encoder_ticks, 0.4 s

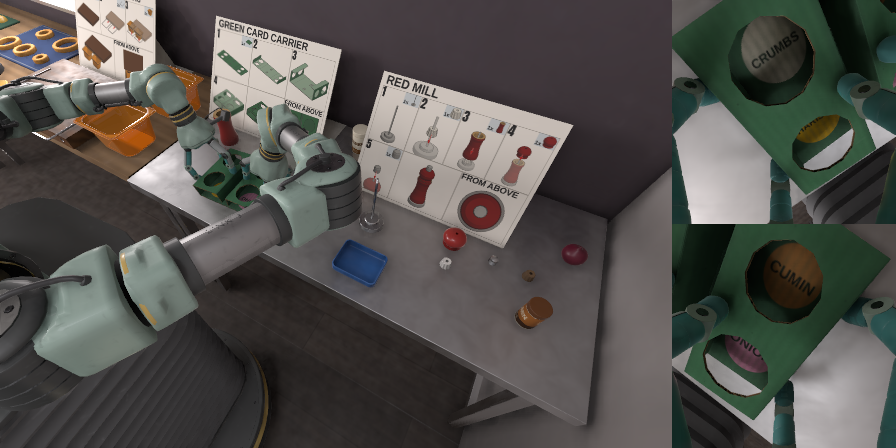R joints 86 31 -103 86 -99 68 -57, 548 -92 33, 1 34 -94, -1 -94 -34, 90, tips 0 -53 147, 46 27 146, -46 27 147. L joints 70 26 -76 84 -124 92 -63, 548 54 39, -1 -34 -94, -1 -94 34, 90, tips 0 52 146, 44 -30 147, -44 -30 147. Torso joints 329. Base. Camera 91 -525 682, 53 26 -81, 43 -90 0
3025,2398,876,3030,917,2825,1403,90,0,-53,147,46,27,146,-46,27,147,2848,2341,1188,3007,637,3095,1329,90,0,52,146,44,-30,147,-44,-30,147,329,0,0,2048

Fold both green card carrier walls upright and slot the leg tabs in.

3025,2390,872,3030,911,2825,1413,76,0,-52,147,45,23,146,-45,22,147,2850,2329,1188,3004,637,3094,1334,75,0,52,147,41,-23,147,-42,-24,147,329,0,0,2048
